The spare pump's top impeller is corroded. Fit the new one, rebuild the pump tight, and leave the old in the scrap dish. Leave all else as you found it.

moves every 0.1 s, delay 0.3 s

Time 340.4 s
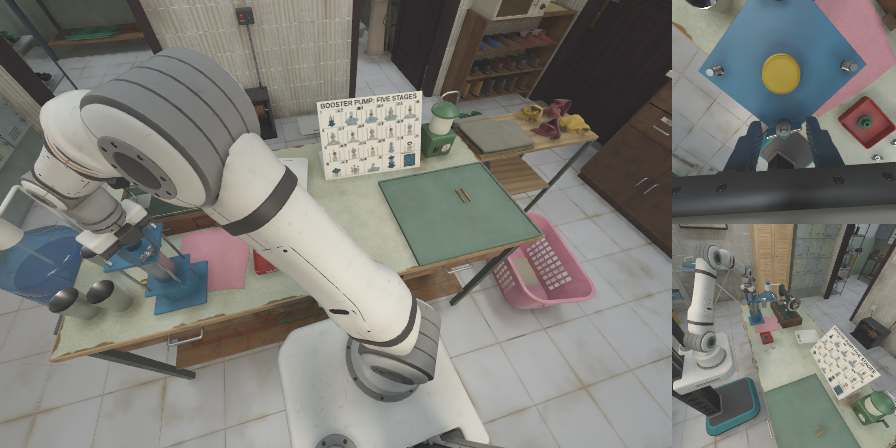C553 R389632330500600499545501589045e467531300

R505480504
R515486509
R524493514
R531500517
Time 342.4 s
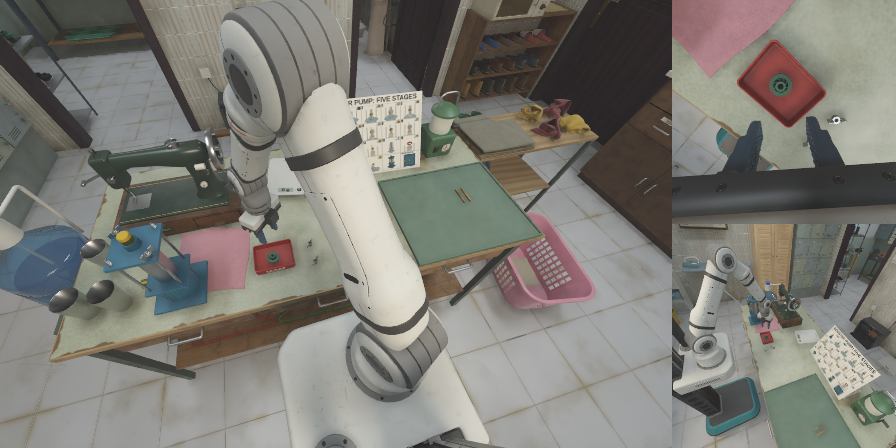C553 R450663364500600499545501590045e486528320

R533534518
R527530515501500499500
R521525513
R514520508
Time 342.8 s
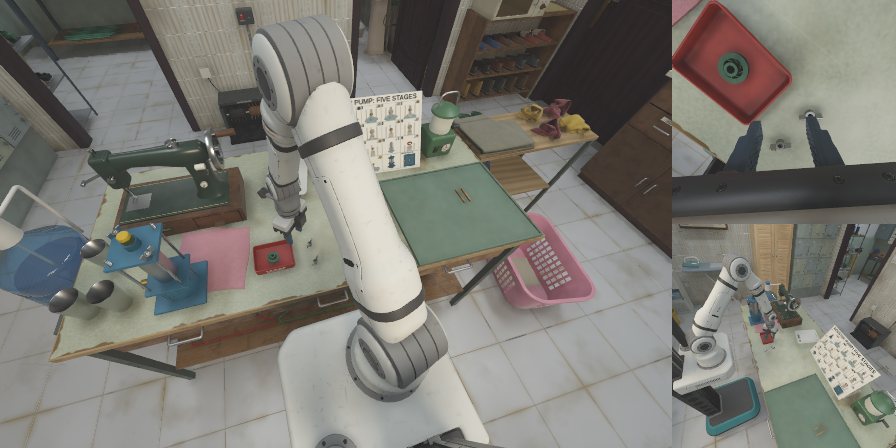C553 R465678372499600498544502590045e488535334

R508515504
R502508502
R500503500
R500500500
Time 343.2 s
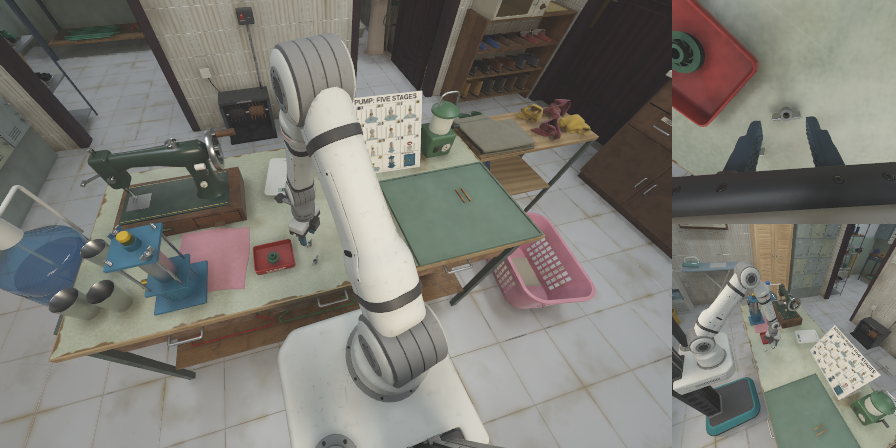C553 R473688377500600499544501590045e490543344

hold
R500500500
R500506499
R501512499500499500500
R501514499
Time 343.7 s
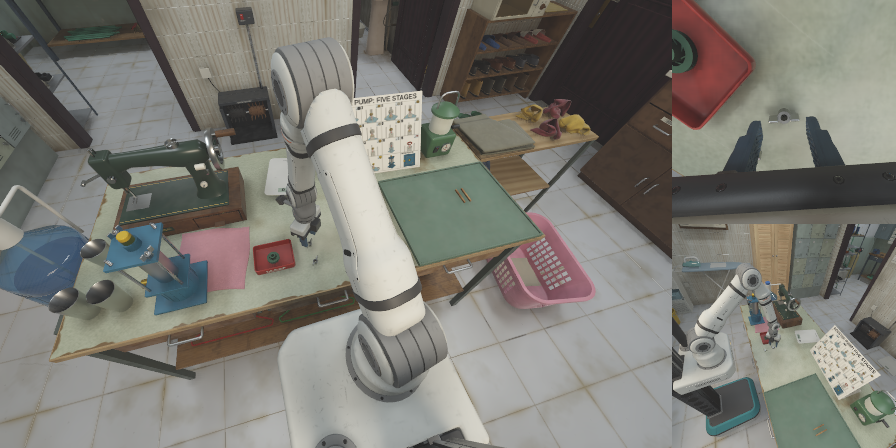C553 R474690377500600499544501590045e489544346

R501512499
R500509499
R500507500
R500506500
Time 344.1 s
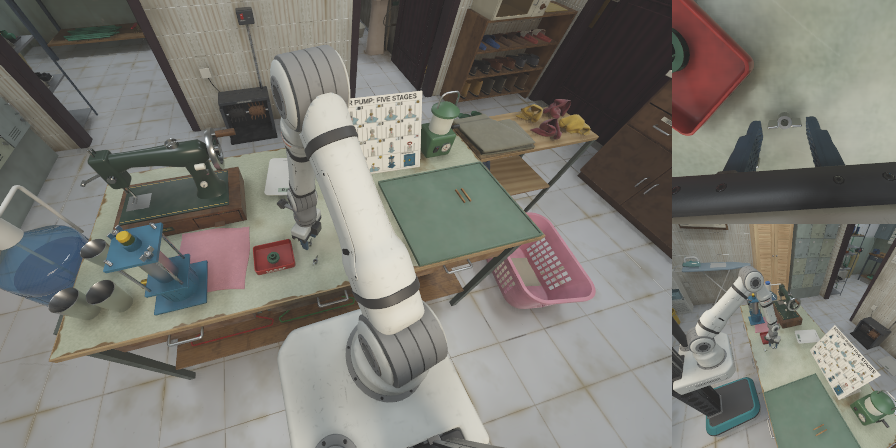C553 R474694377500600499543501590045e488547348

R500504500
hold
hold
R500500500500500500460
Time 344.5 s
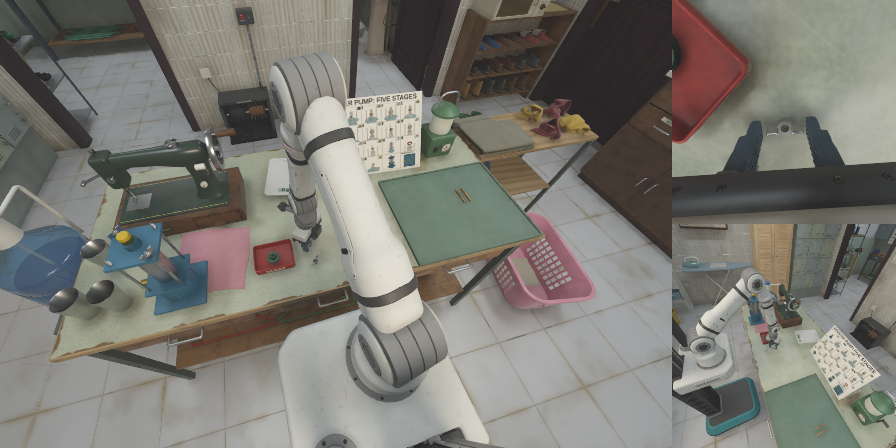C553 R474697377500600499543501590045e487550350

R500500500500500500460
R500500500500500500460
R500500499500500500490
R501499499500500500490
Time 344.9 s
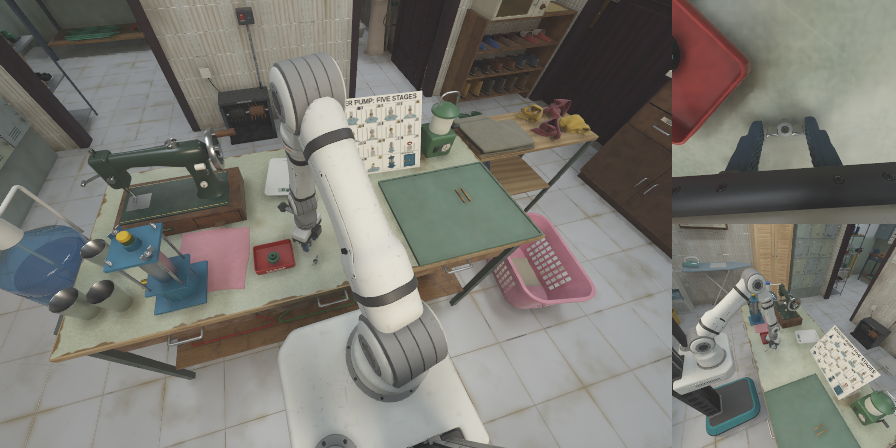C553 R474698377500600499543501590038e487550350

R501492500500500500490
R500485500
R500480500
R500481500
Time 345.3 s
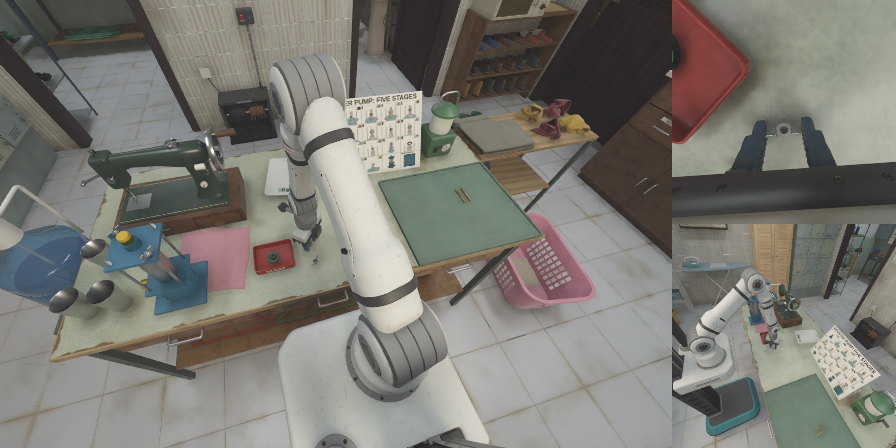C553 R474697377500600499543501590035e487550350

R500488500
hold
R500499500
hold
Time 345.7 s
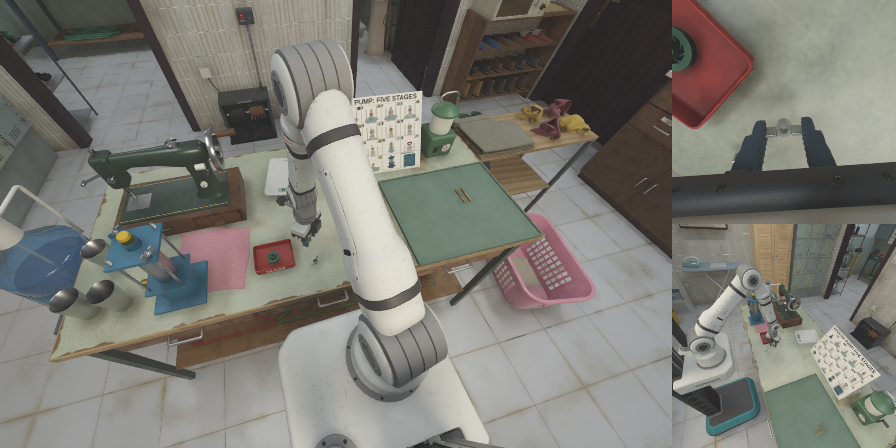C553 R474690377500600499543501590035e489545346

R501498500
R500490500500497500500
R499479500500494500500
R497469500500493500500
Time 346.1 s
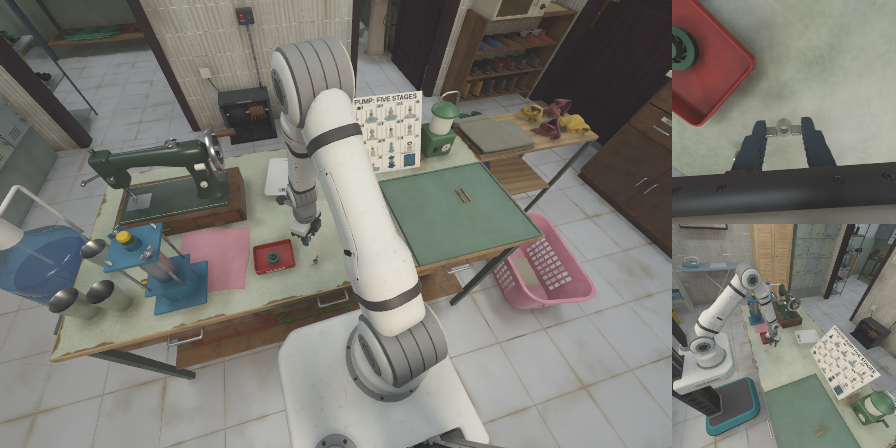C553 R474689377500600499543501590035e490544346

R492464499500493500500
R480461496500493500500
R468461492500493500500
R460465488500493500500
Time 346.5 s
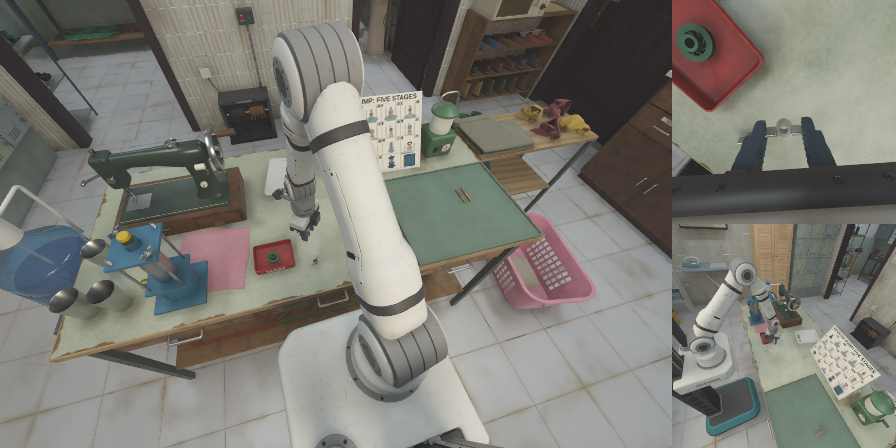C553 R473679377500600499536501593035e492538341

R456468486499493500500
R454471486499493500500
R453472486500493500500
R453472485500493501500
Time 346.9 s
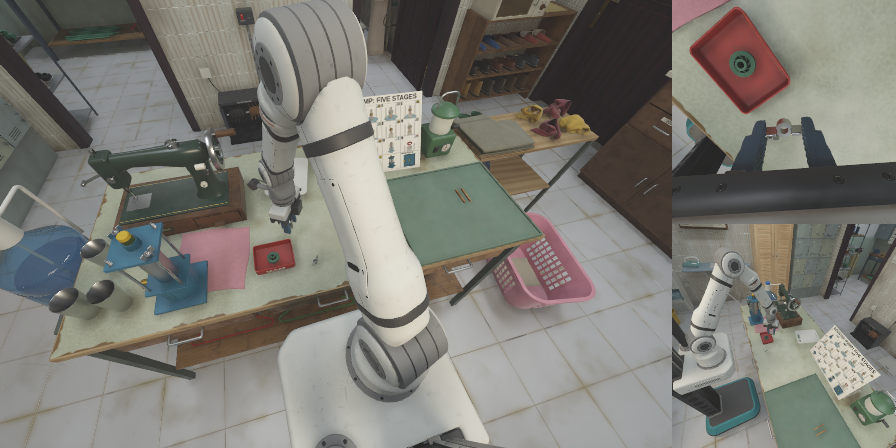C553 R459664373501600500526500597035e491530329

R453471484499493501500
R454472485499493500500
R453472486500493500500
R451472487500493501500
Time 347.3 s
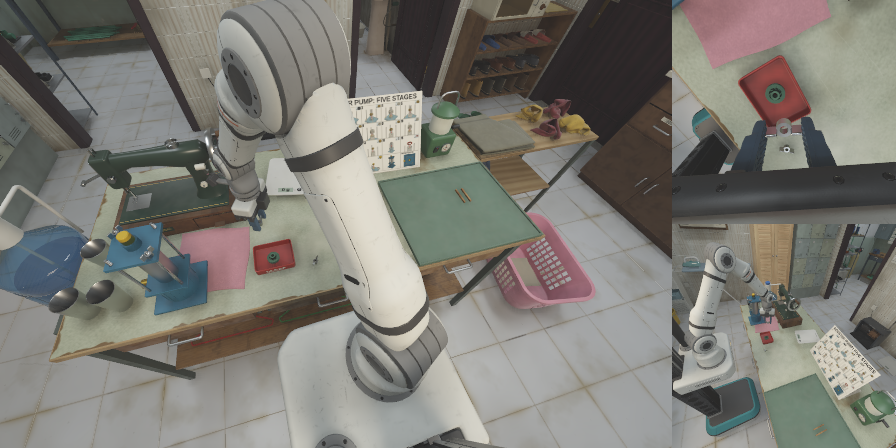C553 R439652366501600499516501599035e486527319

R451471487500493501500
R451472486500493500500
R452473486500492500500
R454474486499492500500
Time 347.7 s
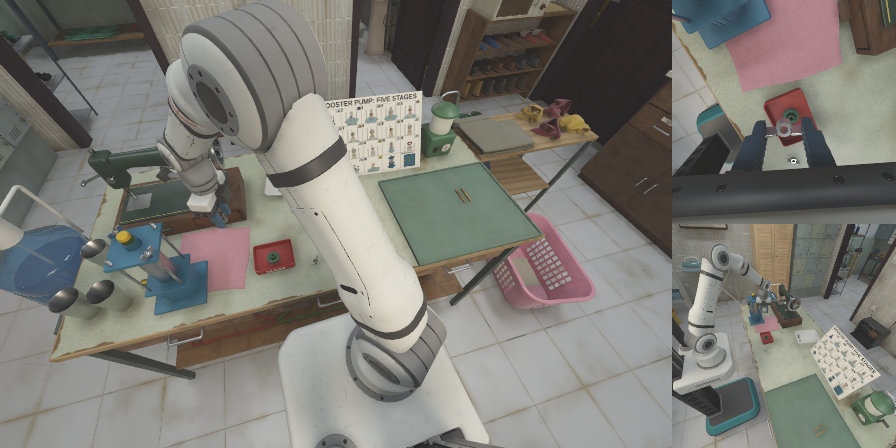C553 R419640360501600499505501600035e481527313

R457476487499493501500
R462480489500493501500
R468484491500493500500
R475488493500493500500
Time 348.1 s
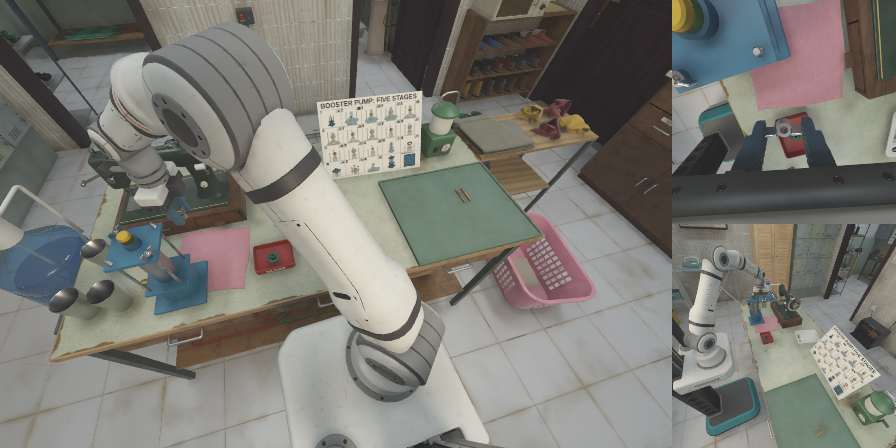C553 R399628354501600499494501600035e473530310

R480493495500493501500
R486498496500493501500
R492504497500493500500
R497508499500495500500
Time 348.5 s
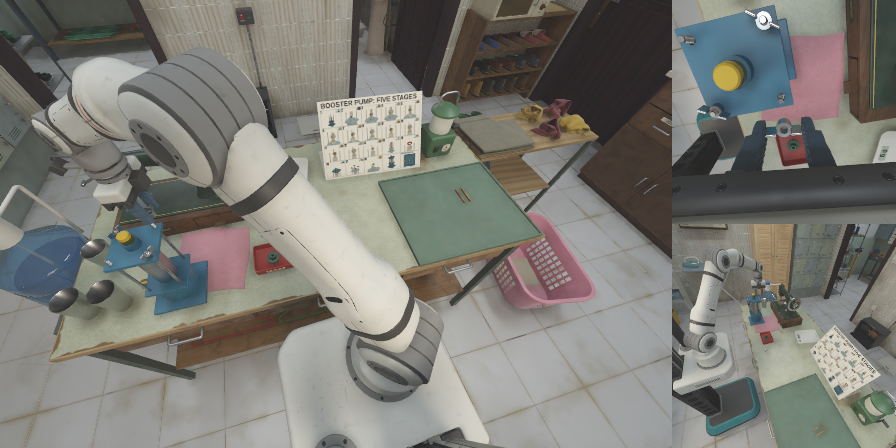C553 R386622350501600499484501599035e467534309

R499508500500496500500
R500507500
R500506499
R500505500
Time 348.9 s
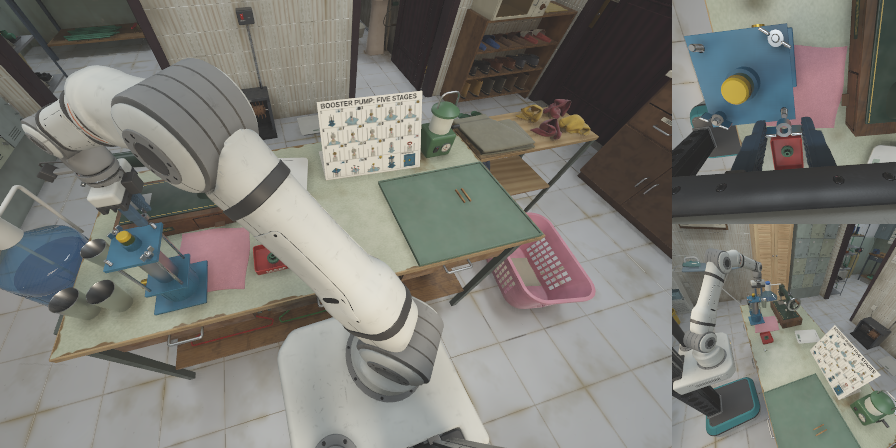C553 R383624349501600499475501597035e464537309

R500504500
hold
hold
hold
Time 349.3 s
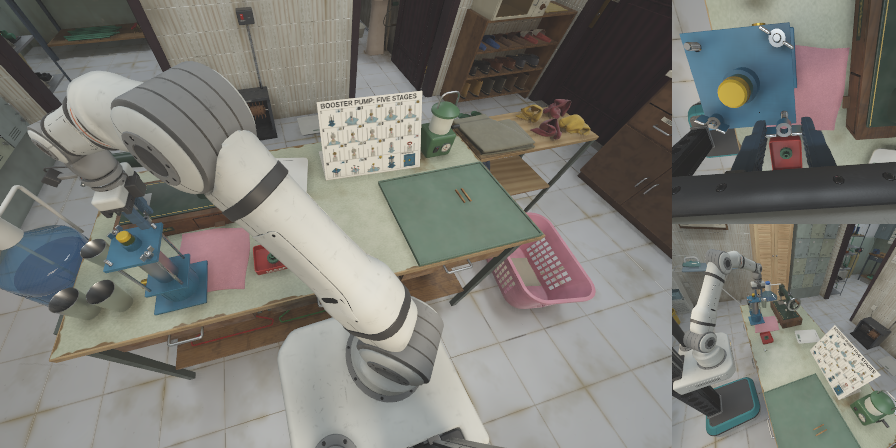C553 R383626349501600499474501597035e463537310

R501501500
R501503500
R501505500
R500505500
R500505501
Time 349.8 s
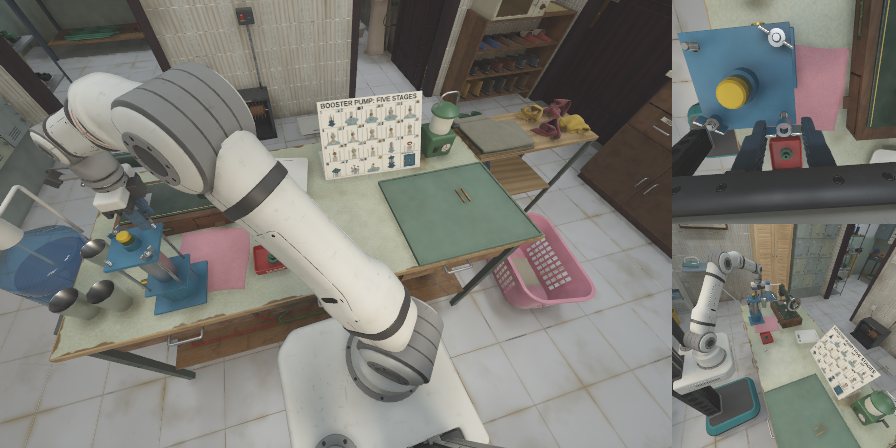C553 R383627349501600499474501597035e463537310

R500504501
R500503500
hold
hold
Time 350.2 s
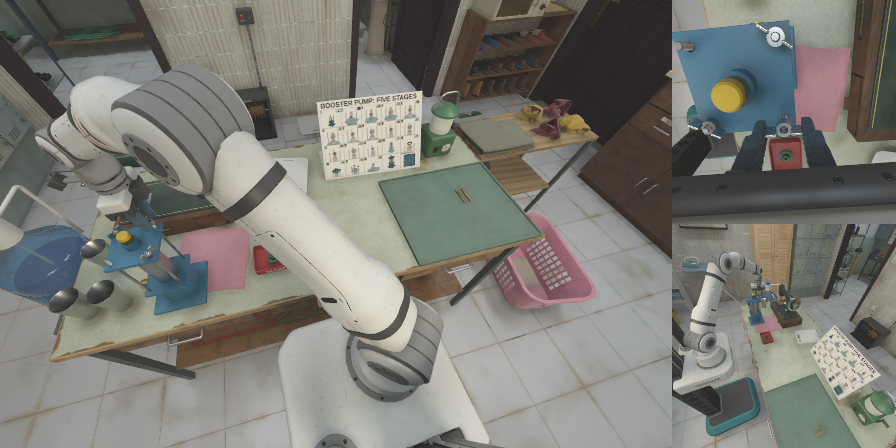C553 R383629349501600499474501597035e462538310

hold
R501502500
R501506500
R501507500
R501506500500504500500
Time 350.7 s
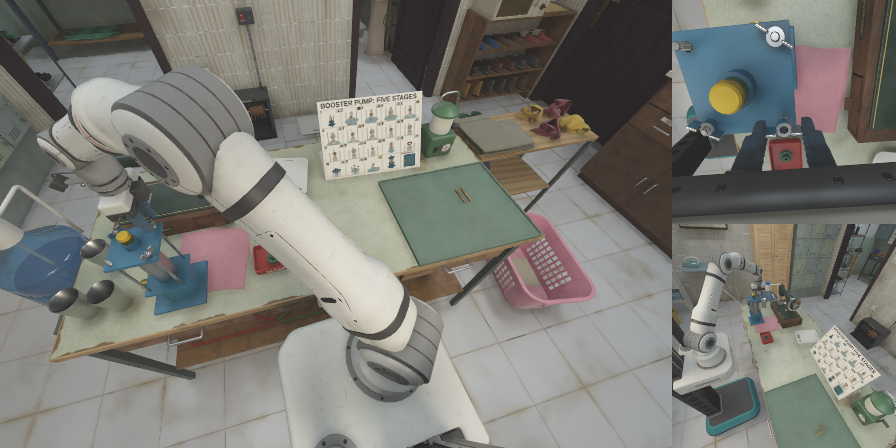C553 R383630349501600499474501597035e462538310

R501504500500522500500
R501502500500541500500
R501502500500552500500
R501502501500551500500
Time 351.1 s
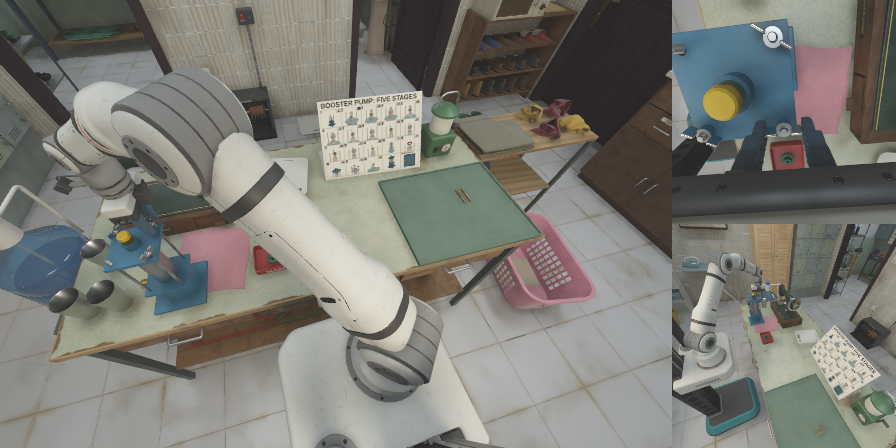C553 R383632349501600499479501598035e462539310

R501502501500533500500
R501502501500513500514
R501502501500502500510
hold
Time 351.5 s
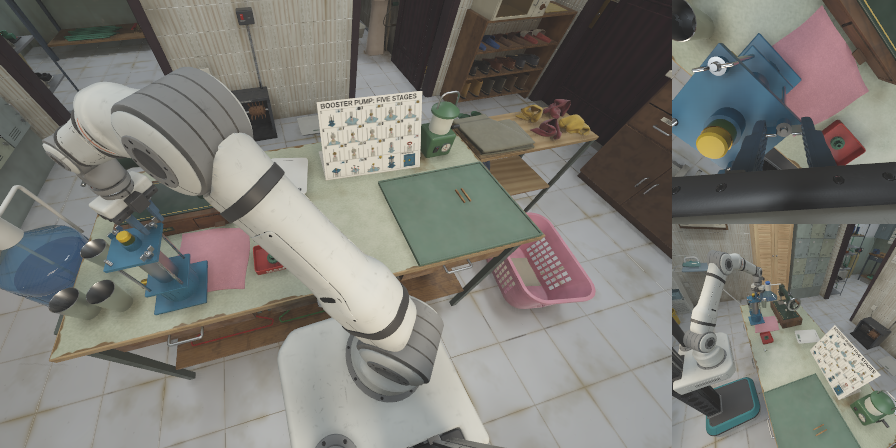C553 R383632350500600499546501589035e461539311

hold
R501499499
R507498495
R512498492
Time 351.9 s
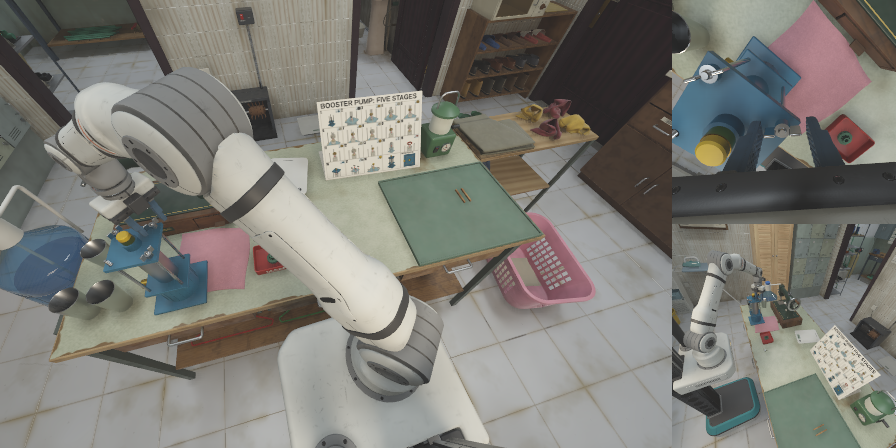C553 R384633350500600499550501587045e461539310

R512498497
R506498506
R490499515500496500500
R477500518500493500500
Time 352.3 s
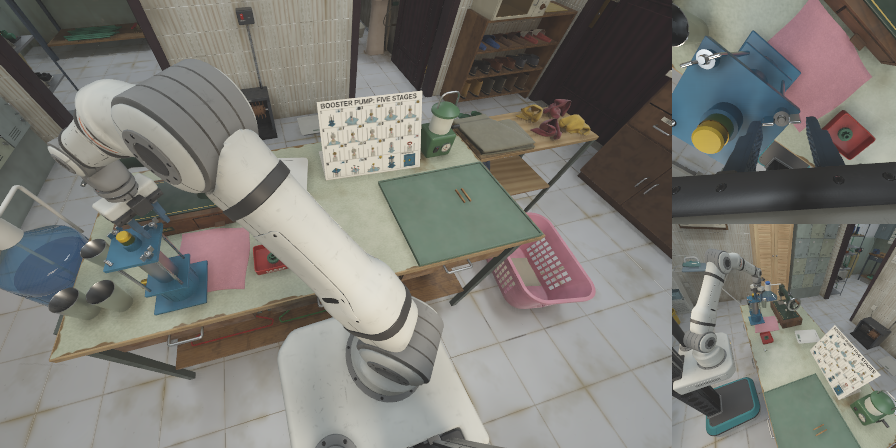C553 R387632348500600499550501587045e463537309

R478501516500491500500
R487500513500491500500
R498499514500491500500
R504499517500491500500
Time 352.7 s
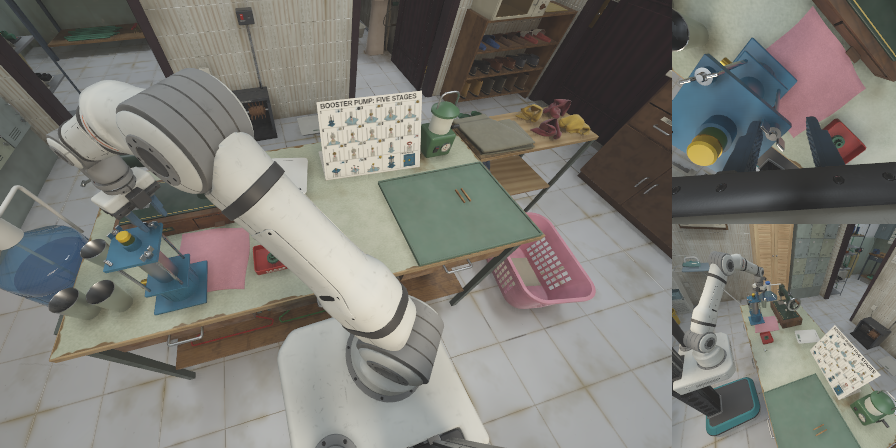C553 R382632354500600499544501590045e461540312

R506500515500491500500
R508501510501491500500
R517501501501490500500
R524501495500490500500
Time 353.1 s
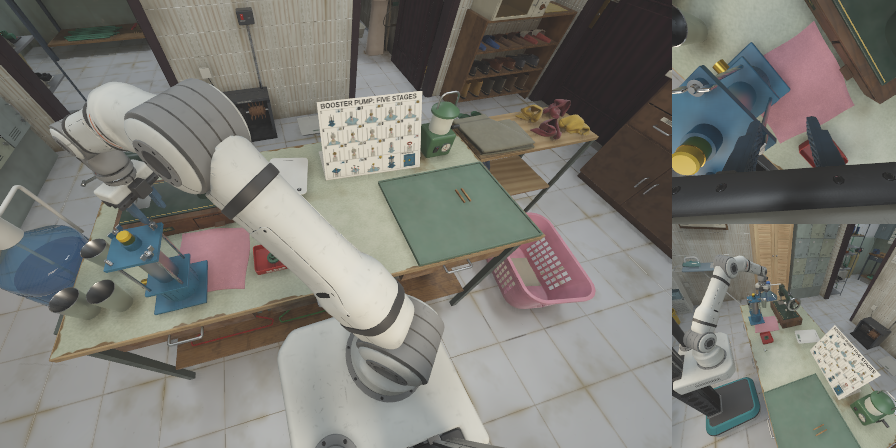C553 R381632360500600498531501595045e459544316

R521501492500491500500
R511500492500491500500
R501500487500491500500
R497499483500490499500
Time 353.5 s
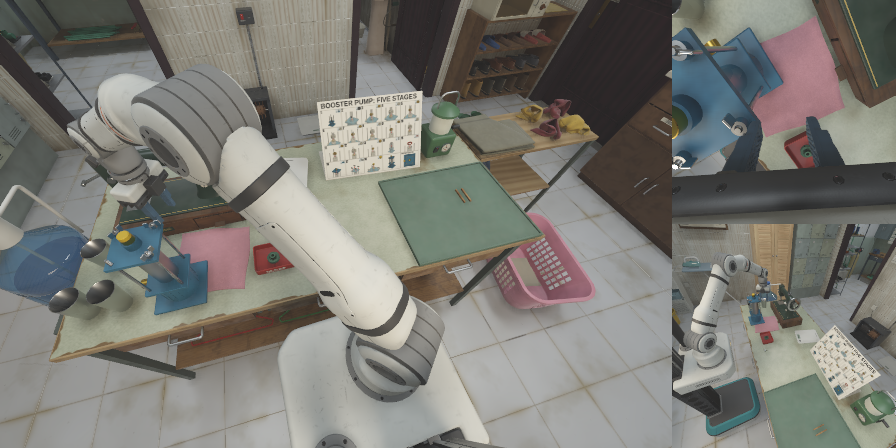C553 R388633360500600499518501598045e463540315

R494499484500490500500
R490499488500491500500
R479499493499491500500
R470499497499491500500
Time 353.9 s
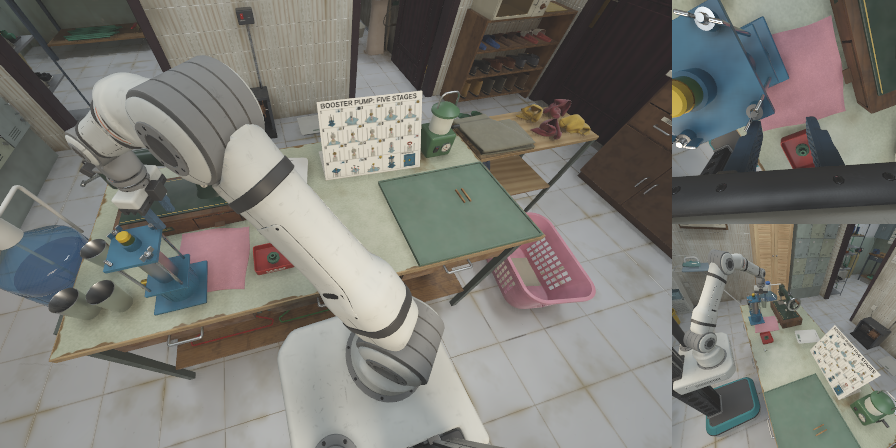C553 R388632355501600499504501600045e464537312

R473500500500491500500
R483500504500491500500
R492499512500491501500
R495500517500491501500
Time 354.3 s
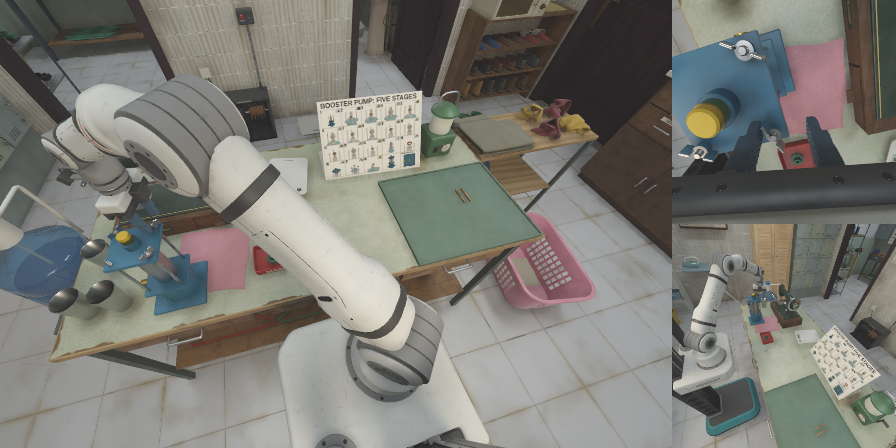C553 R379632352501600499491501600045e460541312

R498500516500491500500
R503500512500491500500
R514500509500491500500
R523499508501491500500
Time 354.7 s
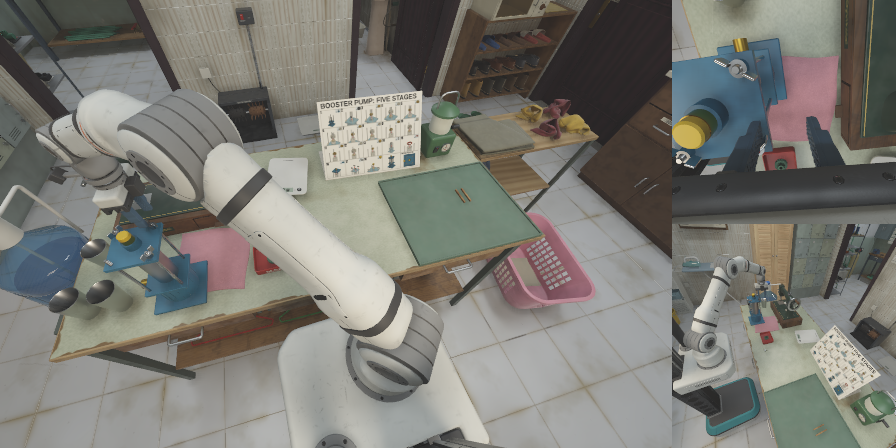C553 R375632357501600499477501597045e456546315

R522499505501490500500
R514499499500490500500
R508500489500491500500
R506500483500491500500
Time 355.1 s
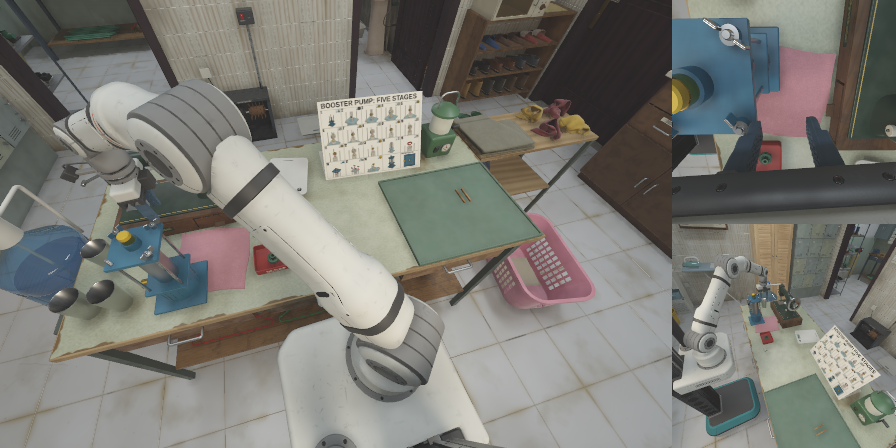C553 R381632360501600499465501594045e459544316

R503500483500491500500
R497499486500491500500
R485499485500491500500
R476500482500490500500
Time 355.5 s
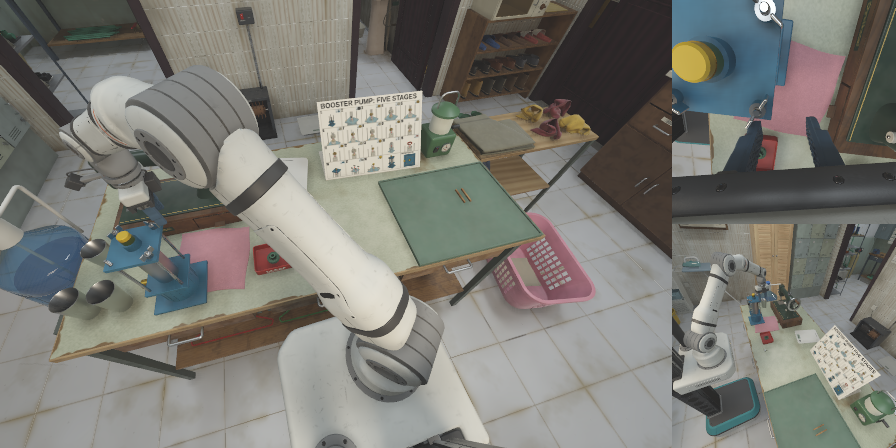C553 R384632355501600500451501587045e462539313

R477500486500490500500
R483500495500491500500
R486500506499491500500
R486500512499491500500
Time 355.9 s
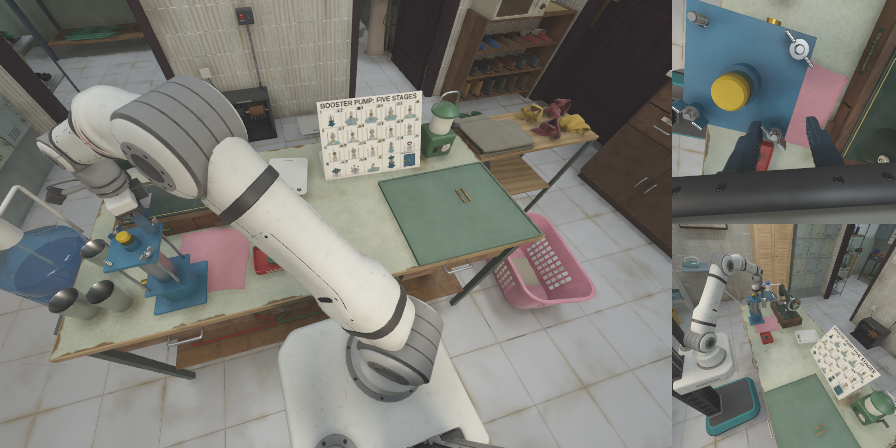C553 R378632349501600500440501580045e459541311

R489501512500491500500
R496501511501491501500
R508499515500491501500
R517499519500491500500
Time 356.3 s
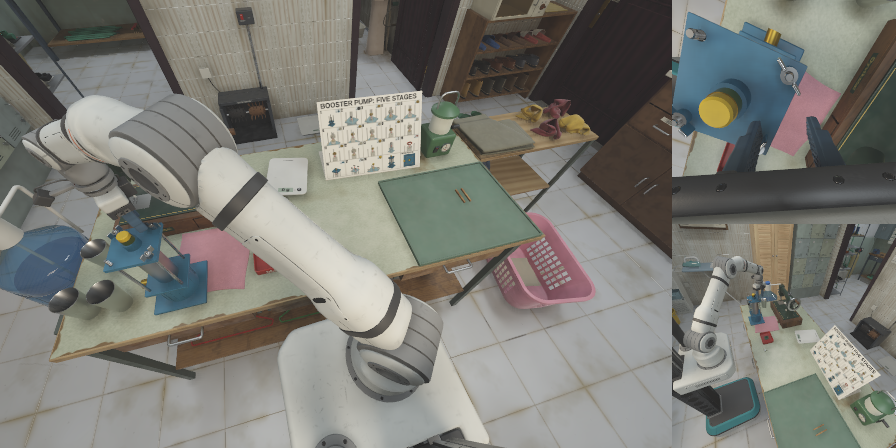C553 R372632351501600499430502571045e455546313

R517499515500491500500
R513499506500490500500
R512499494500491500500
R514500489500492500500
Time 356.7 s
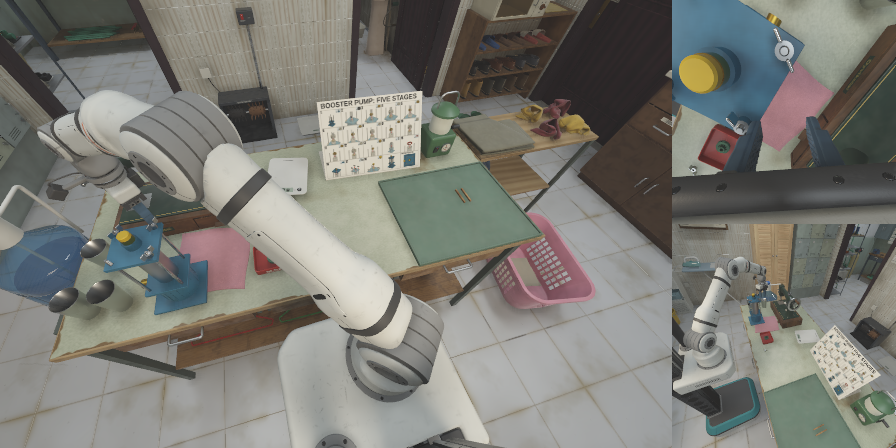C553 R376632357501600500421501561045e455547315

R512500488500494500500
R507499488
R500499490
R499500493
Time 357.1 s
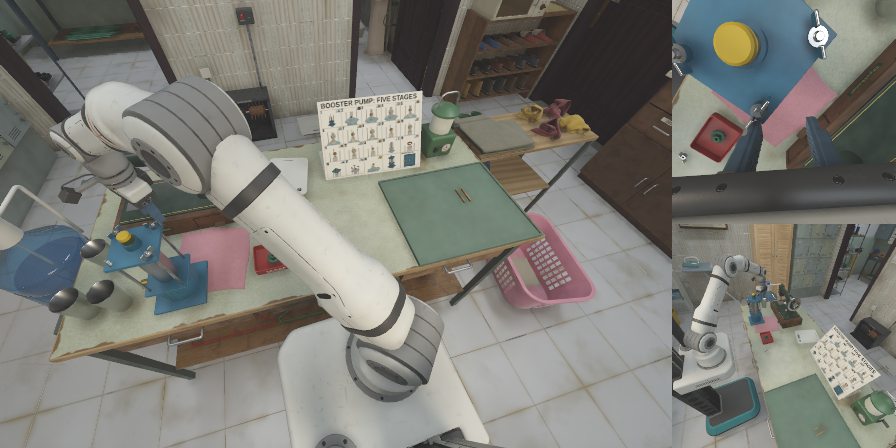C553 R381632355500600500414501551045e459543314

R504500494
R509500494
R505500492
R497500491
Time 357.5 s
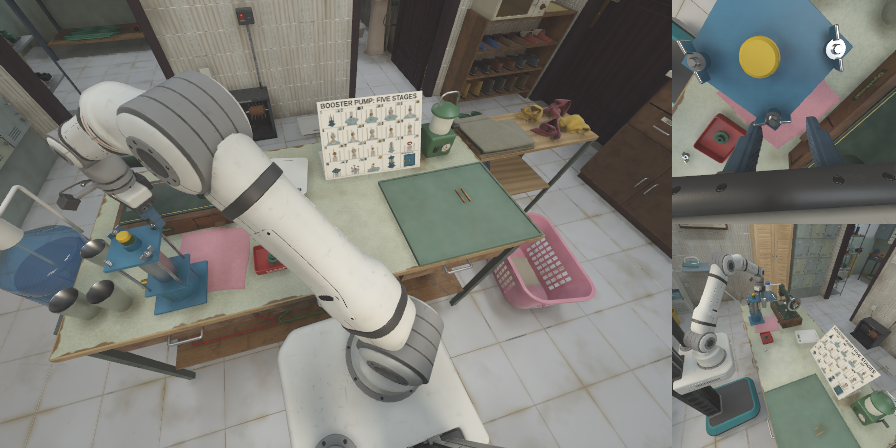C553 R382632351501600500413501550045e461540312

R495501493
hold
hold
hold
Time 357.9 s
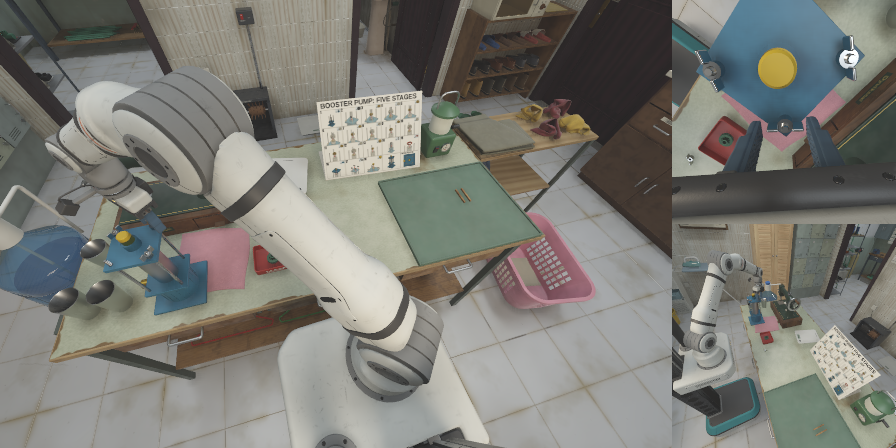C553 R383632348501600500413501550045e462539311

R499500500500503500500
R500499501500506500460
R500499500500505500460
R500500500500502500460
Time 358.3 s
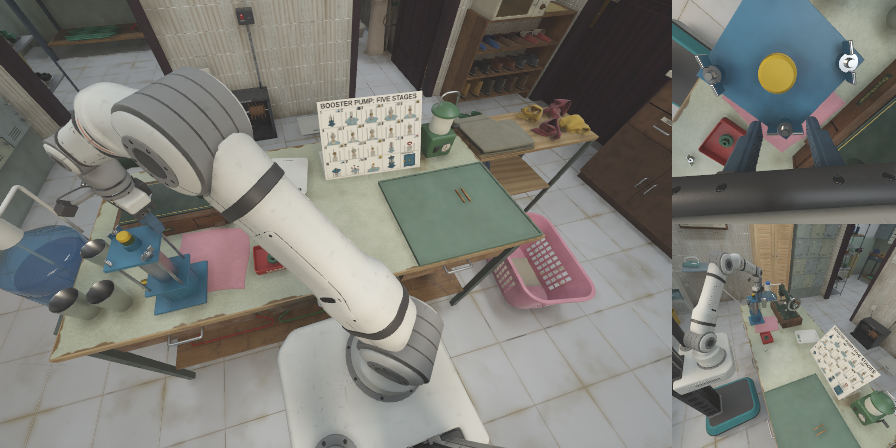C553 R382633348501600500414501550045e462539310

hold
R501500500500500499464
hold
R501500500500503500500
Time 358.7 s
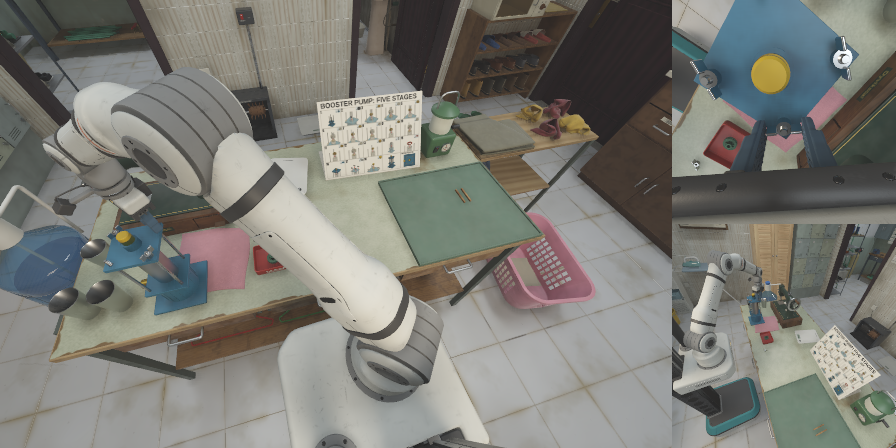C553 R382632348501600500416501555036e461539310

R501500500500517500500
R500500500500533500500
R500500500500542500500
R500500500500544500500
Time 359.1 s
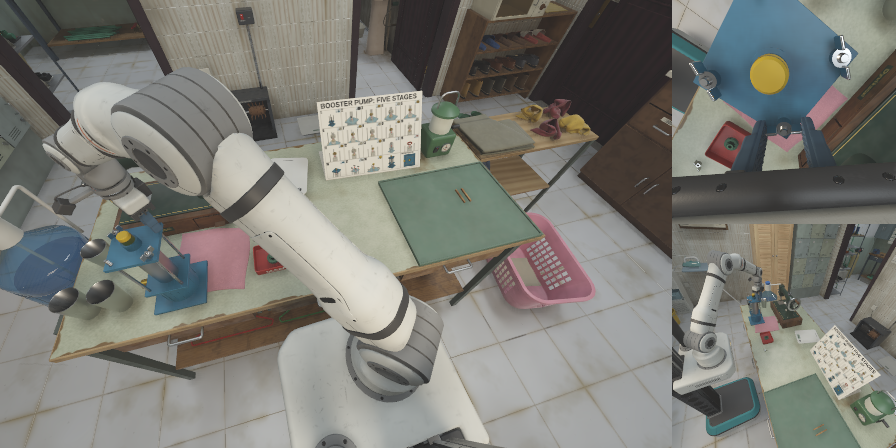C553 R382632348501600500419501558035e461539310

R500500500500544500500
R500500500500542500500
R500499500500536500500
R500499500500530500500
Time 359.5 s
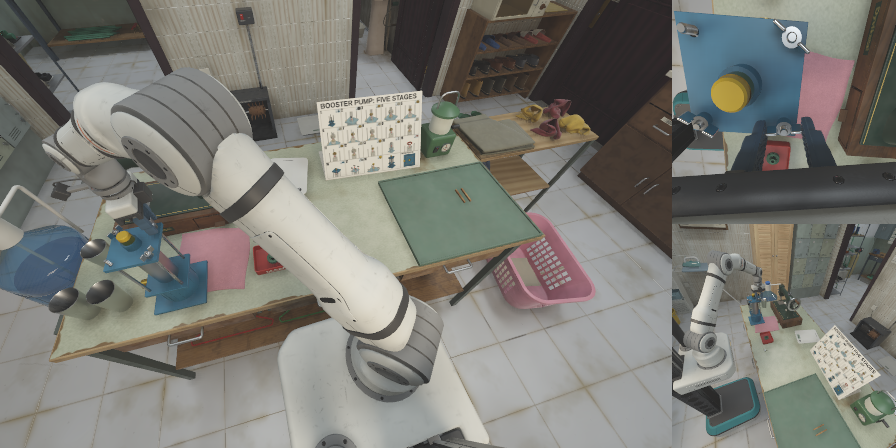C553 R382632349501600499466501594035e461539310

R500499500500524500500
R500499500500519500500
R500500500500514500500
R500500500500511500500
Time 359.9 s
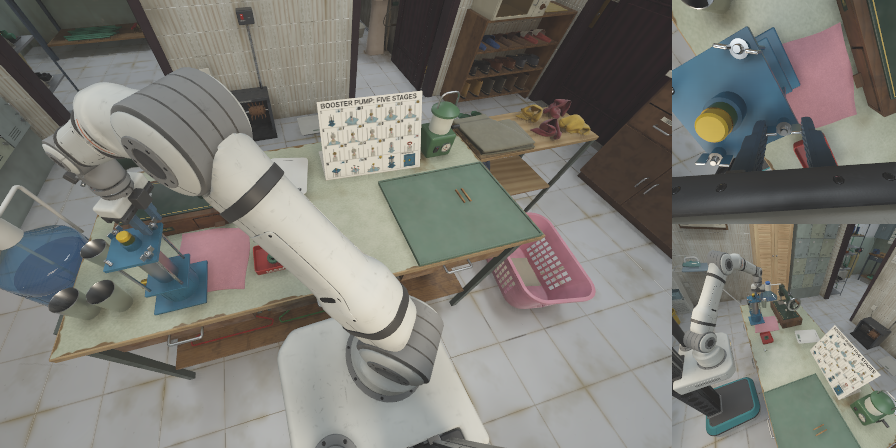C553 R383632350500600499515501599035e461539310

R500500500500508500500
R500500500500506500500
R500500500500504500500
hold
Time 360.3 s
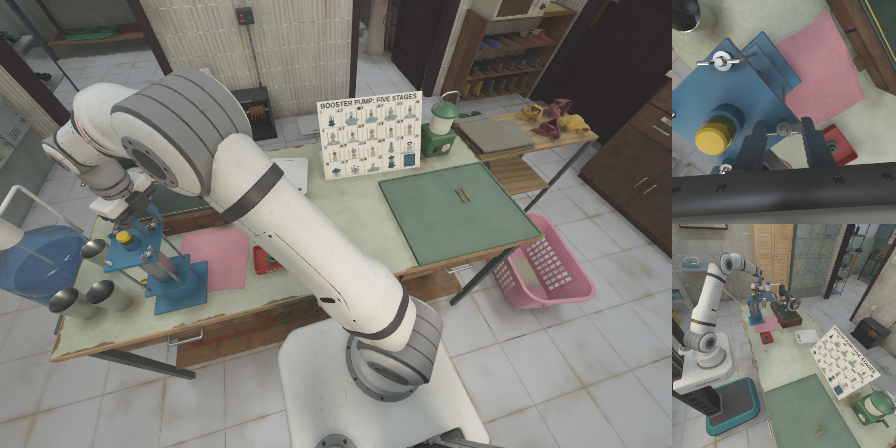C553 R383632350500600499534501594035e461539310

hold
R500500500500501500514
R500500500500501500510
hold
hold
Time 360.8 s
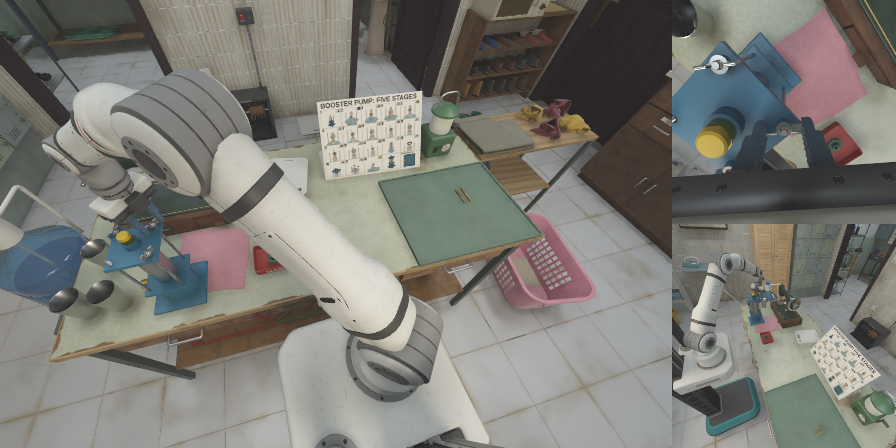C553 R383632350500600499537501593035e461539310

R501499500500500500500
hold
hold
hold
R499491500
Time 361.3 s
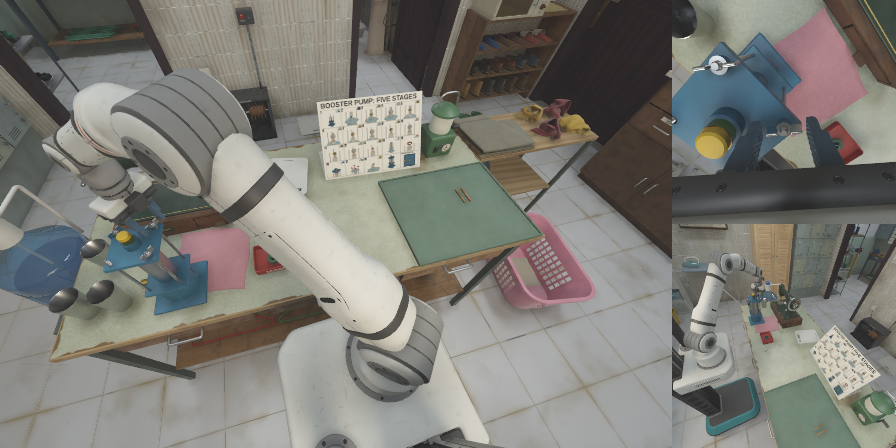C553 R383632350500600499538501593045e461539310

R500483500
R503481500
R507485501
R515494501
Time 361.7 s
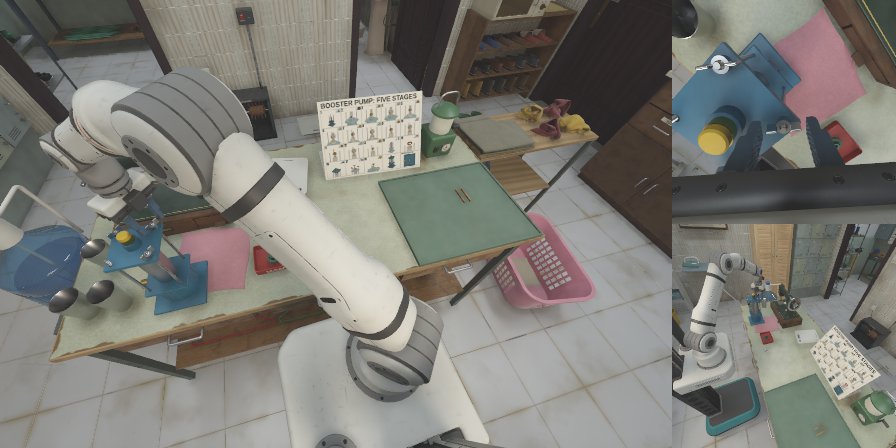C553 R383630350500600499538501593045e462539310

R525504502500501500500
R536514503
R544520504
R548524504
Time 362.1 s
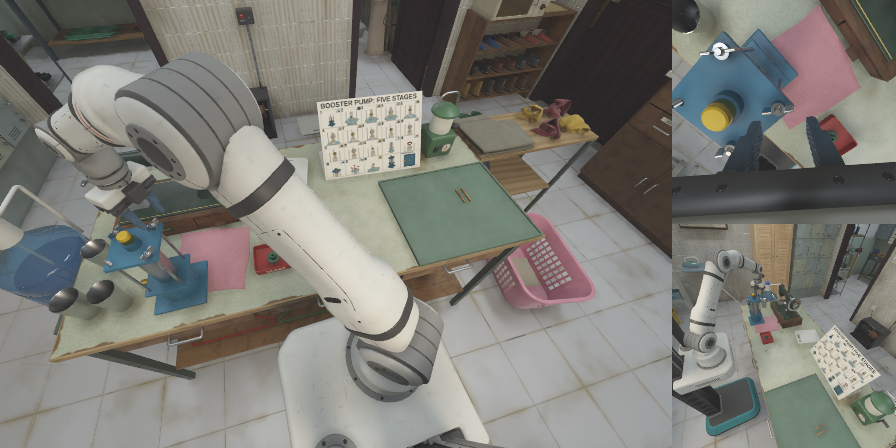C553 R388626350500600499538501593045e465535309

R549526504
R550525504500501499500
R550524504
R549524505
